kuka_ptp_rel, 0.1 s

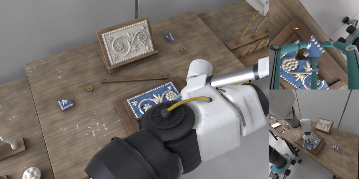R joints 65 114 -120 131 56 -46 -63, 149 -537 78, -1 0 -100, -4 100 0, 42, tips 0 -26 199, 24 14 199, -24 14 199. Torso joints 526. Base. Camera -50 -49 997, 40 -37 -84, -68 -74 0

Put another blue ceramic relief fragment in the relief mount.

PTP_REL {A1 0.09, A2 -0.16, A3 -0.78, A4 -0.26, A5 -0.82, A6 0.84, A7 0.45}
GRIP(27.0)
